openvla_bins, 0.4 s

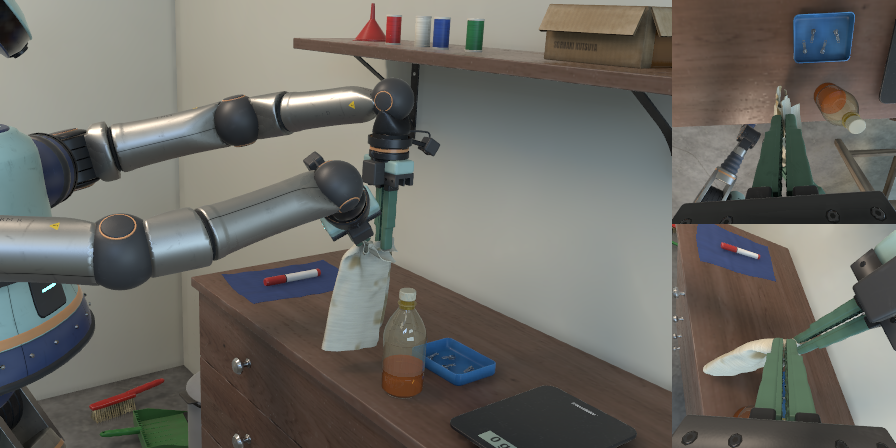R 39 21 1212, 17 30 94, 87 -50 1, 3. L 77 27 1251, -4 96 26, 60 24 -77, 3. Camera 581, 3 -96 -28

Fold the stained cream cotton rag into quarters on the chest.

128 128 128 128 128 128 17 128 128 128 128 128 128 0
